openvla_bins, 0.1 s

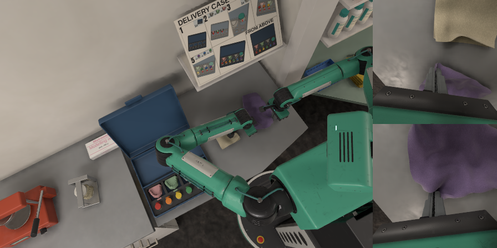R 460 -38 1402, 10 40 91, -43 -81 40, 3. L 329 24 1383, 38 23 90, -43 -81 39, 2. Base. Camera 1365, -14 -37 -92

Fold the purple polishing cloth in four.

129 127 126 128 128 128 6 128 128 127 128 127 129 2 128 128 128
